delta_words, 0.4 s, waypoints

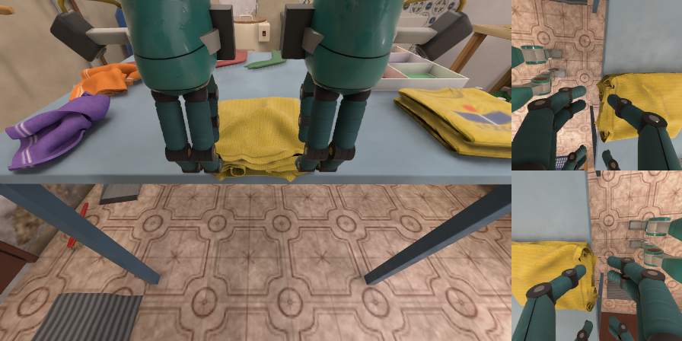R 67 142 182, 0 99 12, 0 12 -99, 30, tips 0 -24 145, 12 23 147, -12 23 147. L -58 143 181, 0 99 12, 0 -12 99, 30, tips 0 24 145, 12 -23 146, -12 -23 147. Base. Head 0 46. Camera 220, 0 72 70, 100 0 0

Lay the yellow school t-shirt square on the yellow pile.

R right 4 down 47 away 17 tipaway 23 open 39t500480500i500520500m500521500 L down 47 away 21 tipaway 23 open 40t500520500i500480500m500480500
